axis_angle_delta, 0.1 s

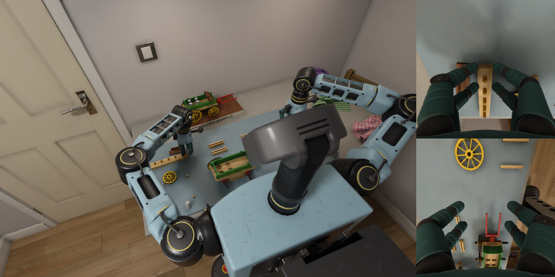R 402 -303 985, 0 0 -100, -100 -3 0, 64, tips 19 -40 131, 19 41 131, -19 40 131, -19 -40 131. L 555 148 859, -1 10 -99, -100 -1 1, 21, tips 19 18 131, 19 -19 131, -19 -19 131, -19 19 131. Base. Camera -100 190 1629, 66 -16 -74, -33 -94 -8

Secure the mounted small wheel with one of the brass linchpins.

right position: 0.0 0.0 0.0; rotation: -0.90 0.44 -0.06 0.1; gripper: 6.4; thumb: 0.0 -0.1 0.0; index: 0.0 0.0 0.0; ring: 0.0 -0.1 0.0
left position: 0.1 0.0 -0.2; rotation: -0.30 -0.95 -0.12 0.4; index: 0.0 0.0 0.0; middle: 0.0 0.0 0.0; ring: 0.0 0.0 0.0
base: 0.0 0.0 0.0
